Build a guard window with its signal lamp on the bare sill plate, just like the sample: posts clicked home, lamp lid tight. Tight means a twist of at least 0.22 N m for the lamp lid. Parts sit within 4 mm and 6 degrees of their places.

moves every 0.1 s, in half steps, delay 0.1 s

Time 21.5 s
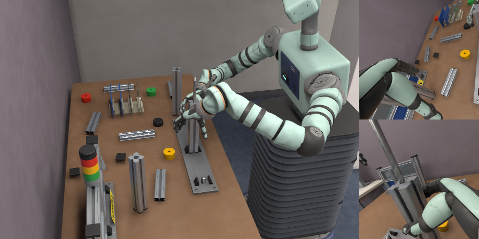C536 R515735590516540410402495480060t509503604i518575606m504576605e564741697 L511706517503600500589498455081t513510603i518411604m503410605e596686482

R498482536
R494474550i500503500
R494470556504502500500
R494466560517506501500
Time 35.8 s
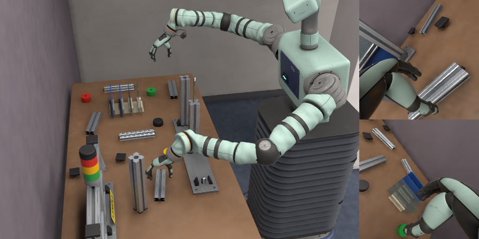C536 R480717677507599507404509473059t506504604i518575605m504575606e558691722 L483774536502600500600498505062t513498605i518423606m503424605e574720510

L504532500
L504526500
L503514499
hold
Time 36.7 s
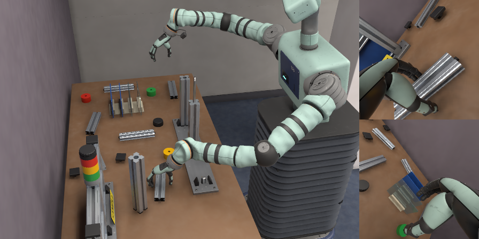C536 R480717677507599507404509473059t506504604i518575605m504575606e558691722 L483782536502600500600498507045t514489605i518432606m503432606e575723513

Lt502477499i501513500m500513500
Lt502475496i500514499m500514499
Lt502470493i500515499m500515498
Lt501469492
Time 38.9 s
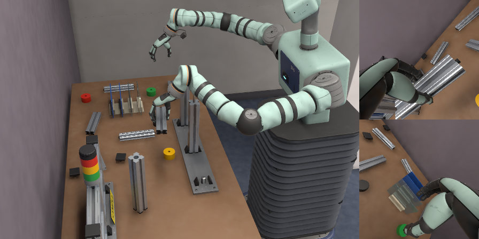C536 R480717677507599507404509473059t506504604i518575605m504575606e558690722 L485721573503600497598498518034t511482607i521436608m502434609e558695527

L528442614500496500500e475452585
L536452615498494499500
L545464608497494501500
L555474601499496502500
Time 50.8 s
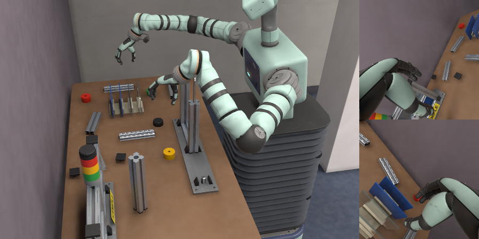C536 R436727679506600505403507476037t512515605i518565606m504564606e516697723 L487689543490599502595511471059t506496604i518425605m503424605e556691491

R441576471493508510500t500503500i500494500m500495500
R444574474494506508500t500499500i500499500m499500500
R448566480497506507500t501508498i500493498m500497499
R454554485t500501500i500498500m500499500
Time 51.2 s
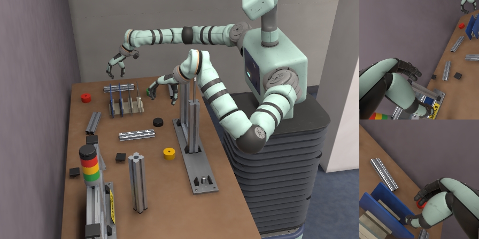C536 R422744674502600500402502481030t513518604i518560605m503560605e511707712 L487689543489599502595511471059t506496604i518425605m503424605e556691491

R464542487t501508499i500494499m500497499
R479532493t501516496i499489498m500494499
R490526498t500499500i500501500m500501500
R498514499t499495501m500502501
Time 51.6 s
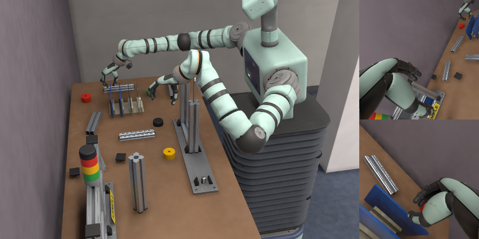C536 R416752672501600500402501481012t514529602i517551604m504556604e508710705 L487689543489599502595511471059t506496604i518425605m503424605e556691491

hold
hold
R502496501
R502498501500498500500
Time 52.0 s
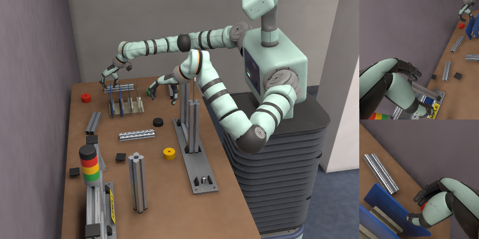C536 R416753672500600500402501481026t512520604i518558605m504559605e508711705 L487689543489599502595511471059t506496604i518425605m503424605e556691491

R502508501500492500500
R502518501499488502500
R503528499500490500500
R503534499500494500500
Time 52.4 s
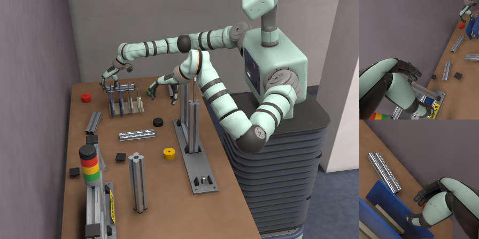C536 R416758672501600500403501475027t512520604i518558605m504559605e508713704 L487689543489599502595511471059t506496604i518425605m503424605e556691491

R502534501500496500500
R504530502
R504516502
hold
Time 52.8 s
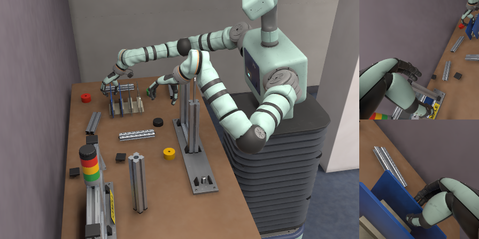C536 R416764672501600500404501473027t512520604i518558605m504559605e508715703 L487689543489599502595511471059t506496604i518425605m503424605e556691491

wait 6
Rt500505501i501496501m500496501
Rt500507500m500495500
Rm500495500
Rt501509500i500495500m500494499
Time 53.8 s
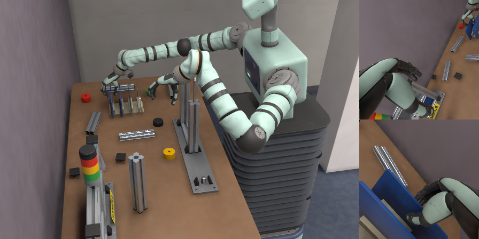C536 R416764672501600500404501473019t512524605i519556606m504556606e508715702 L487689543489599502595511471059t506496604i518425605m503424605e556691491

Rt502508499i500494499m500494498
Rt502509499i499494499m500494498
Rt501507499i499494499m500494499
Ri499494499m500494499
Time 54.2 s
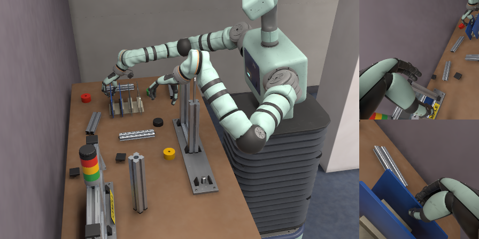C536 R416764672501600500404501473004t514533604i518549605m504549604e508715702 L487689543489599502595511471059t506496604i518425605m503424605e556691491

Rt500504499i500494498m500494498
Rt500506498i500493497m500493497
Rt500508497m500493496
Rt500510496m501493496
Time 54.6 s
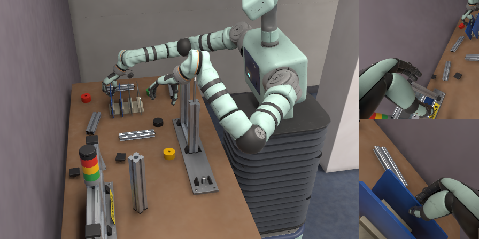C536 R416764672501600500404501473000t514533605i518546604m503545604e508715702 L487689543489599502595511471059t506496604i518425605m503424605e556691491

R504492502t499512496m501493496
R504478502t499514495m501493496
R502460501t499515494
R502438501
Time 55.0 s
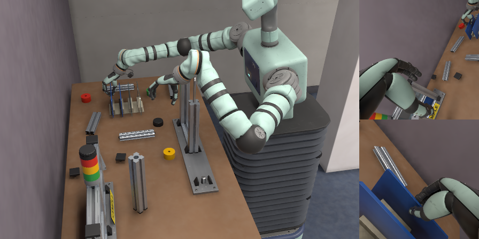C536 R416762672501600500404501473000t514533604i518546604m504544603e508714704 L487689543490599502595511471059t506496604i518425605m503424605e556691491

R503424499
R506412492
R513404486500498500500
R527410477
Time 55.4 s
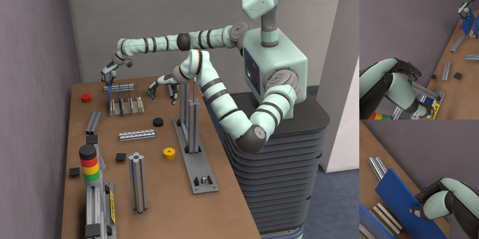C536 R417745671500600500404500473000t514534604i518547604m504544603e507707707 L487689543489599502595511471059t506496604i518425605m503424605e556691491

R546418468498498499500
R567416465
R581412467500498500500
R580416471e516456535
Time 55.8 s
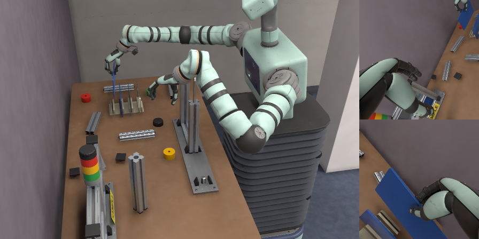C536 R428726664499600500404500472000t514534604i518547605m504544603e510700714 L487689543490599502595511471059t506496604i518425605m503424605e556691491

R568424477
R553438483
R540452487
R523474492
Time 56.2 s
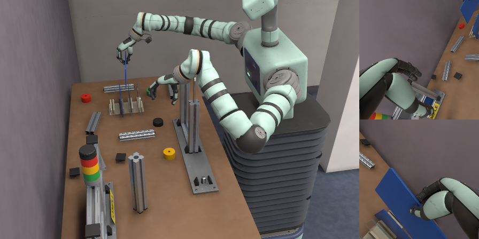C536 R442712660499600500404499471000t514534604i518547605m504544603e512692719 L487689543489599502595511471059t506496604i518425605m503424605e556691491

hold
R502496501498500499500
hold
hold
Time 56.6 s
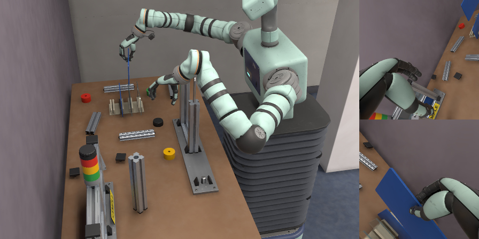C536 R443710659500600499404500471000t514534604i518547605m504544603e512691719 L487689543490599502595511471059t506496604i518425605m503424605e556691491

B495505500
B486515500
B477525500
B469533501
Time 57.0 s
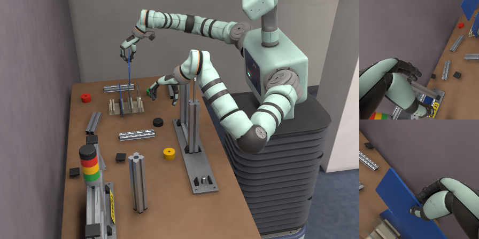C536 R446711657501600499404500471000t514534604i518547605m504544603e519691715 L490689541490599502595510471059t506496604i518425605m503424605e563691486

B463539501
B460543501
B460543501
B463540500
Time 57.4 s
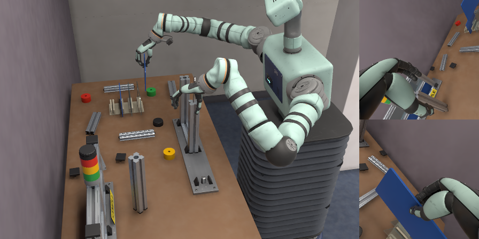C536 R468709641500600500404500471000t514534604i518547605m504544603e539691700 L513688524489599502595511472059t506496604i518425605m503424605e583691471

B467535500
B474528501
R499500506 B483518501
B492508500
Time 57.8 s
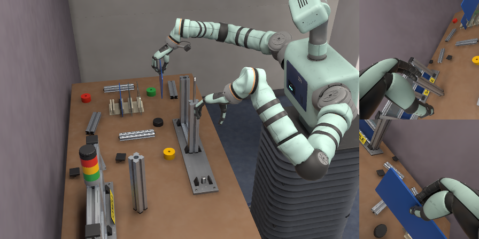C536 R484709628500600500404500471000t514534604i518547605m504544603e552691689 L528689512489599503595511472059t506496604i518425605m503424605e597691461

hold
hold
hold
hold
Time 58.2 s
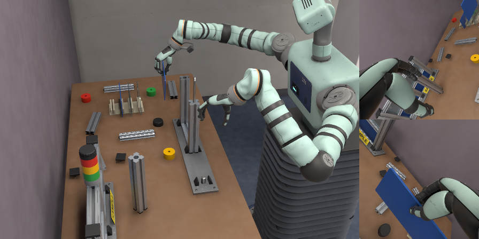C536 R483711629500600499404500471000t514534604i518547605m504544603e553691689 L528689513490599502595510472059t506496604i518425605m503424605e597691461

hold
hold
hold
hold
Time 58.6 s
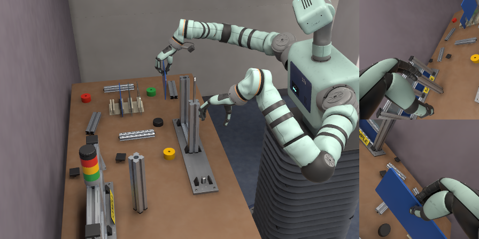C536 R485710628500600499404500471000t514534604i518547605m504544603e553691689 L529689512489599502595511472059t506496604i518425605m503424605e597691461

R515482491
R535466480
R552454470
R567448461500498500500
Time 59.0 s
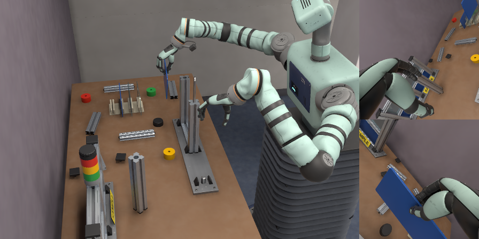C536 R487707627500600499404500471000t514534604i518547605m504544603e553689689 L528689512490599502595511472059t506496604i518425605m503424605e597691461

R573450457
R574454453
R565462458
R553474466
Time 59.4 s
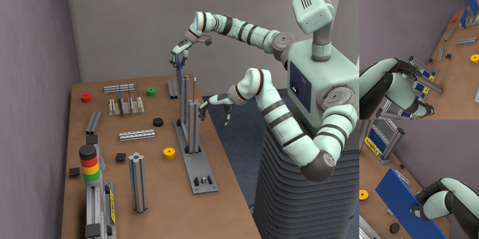C536 R504696616499600500405499470000t514534604i518547605m504544603e553679688 L529689512489599502595511472059t506496604i518425605m503424605e597691461

R535492480498498499500
R519508491
hold
hold
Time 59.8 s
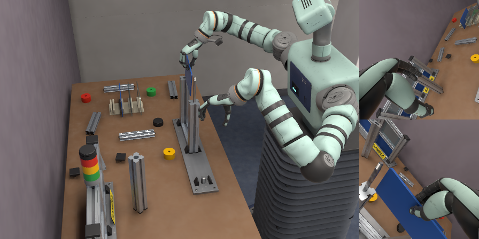C536 R511696612499600499405499469000t514534604i518547605m504544603e553678688 L529689512489599502595511472059t506496604i518425605m503424605e597691461

hold
hold
R504498500503498499500
R504500500506494496500
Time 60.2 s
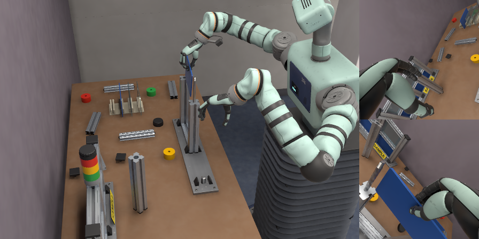C536 R511696612500600499405499469000t514534604i518547605m504544603e553678688 L529689512489599502595511472059t506496604i518425605m503424605e597691461

R503500499507492494500
R503504499507490494500
R503506499
R503508499503498499500
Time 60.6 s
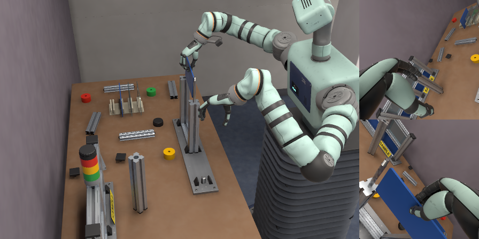C536 R511697612503600504407505463000t514534604i518547605m504544603e552678687 L529689512489599502595511472059t506496604i518425605m503424605e597691461

R503510499
R503508499
R503506499
R503504499498500499500
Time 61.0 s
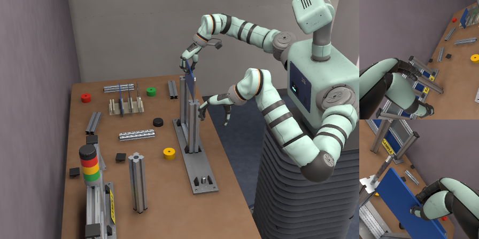C536 R511700612504600505407505463000t514534604i518547605m504544603e551679687 L529689512489599502595511472059t506496604i518425605m503424605e597691461

R504504500496500498500
R503504503494500499500
R502506505494500499500
R501510507494500499500
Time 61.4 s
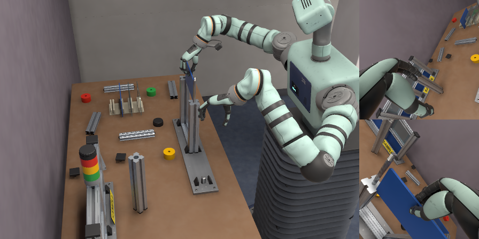C536 R511701612505600502407505463000t514534604i518547605m504544603e552681688 L529689512489599502595511472059t506496604i518425605m503424605e597691461

R501512507494500499500
R501514507
R501512503498500499500
hold
